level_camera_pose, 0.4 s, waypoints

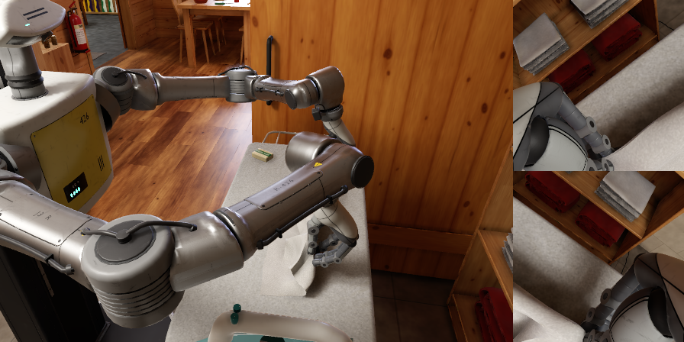R 119 551 561, -37 93 8, 91 38 -19, 0, tips 17 40 133, 26 51 135, 9 57 135, -11 51 132. L 186 554 882, -37 93 7, -91 -38 19, 0, tips 17 -41 132, 26 -54 136, 10 -57 136, -11 -54 132. Camera 1496, 0 54 84, 100 1 0
R530638390463593508591538481000t500500500i500500500m500500500r500500500 L546638470463593507409462519000t500500500i500500500m500500500r500500500

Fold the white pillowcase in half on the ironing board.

R540646388459591509589542482000t504536481i492478488m496487493r500501500 L556646468459591509411458519000t505463481i492525487m496514493r500502499
